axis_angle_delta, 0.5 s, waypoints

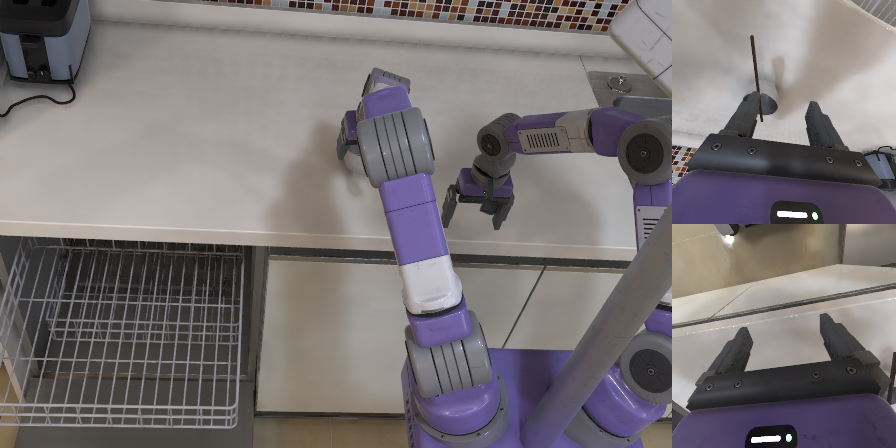R 428 35 945, 0 0 -100, 0 100 0, 94. L 537 263 1016, 34 5 -94, -15 99 0, 64. Camera -570 483 2052, 66 -12 -75, -4 -99 12

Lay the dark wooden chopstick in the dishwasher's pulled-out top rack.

right position: 0.0 0.0 0.0
left position: 10.3 -3.2 -2.6; rotation: 0.17 -0.90 0.39 10.8; gripper: 2.6
